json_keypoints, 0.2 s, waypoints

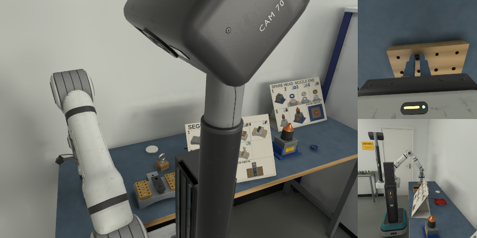R 115 -526 57, 0 -1 -100, -3 -100 1, 10. Base. Camera 79 369 806, -36 -81 -47, -91 41 0
{"arm": {"points": [115.4, -525.0, 177.3, 116.0, -510.7, 57.1, 114.9, -541.1, 57.4]}, "base": [0.0, 0.0, 0.000]}

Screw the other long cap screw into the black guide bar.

{"arm": {"points": [115.4, -525.0, 199.1, 115.8, -515.8, 79.0, 115.1, -536.1, 79.2]}}
